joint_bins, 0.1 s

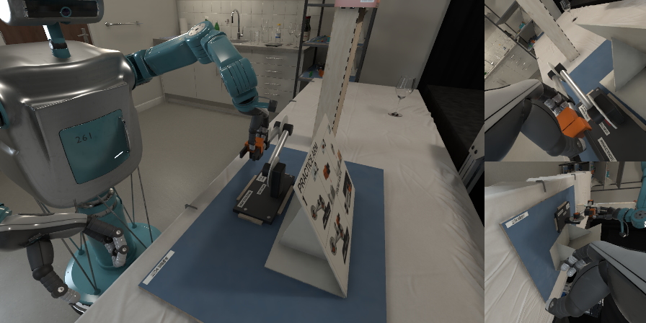R joints 104 79 -91 114 100 -34 -71, 568 -300 211, 70 -6 -71, 8 100 0, 55, tips 16 12 124, 21 82 125, 5 81 125. L joints 126 11 -119 65 98 -105 138, 610 191 229, 1 -4 -100, 6 -100 4, 56, tips 16 -10 124, 21 -83 125, 3 -79 125. Torso joints 190. Base. Camera 865 -395 558, -39 75 -53, 88 47 1

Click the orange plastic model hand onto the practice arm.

128 128 128 128 128 128 128 147 128 128 128 128 128 128 128 128 128 128 128 128 128 128 128 128 159 128 128 128 128 129 128 128 127 128 128 128 128 128
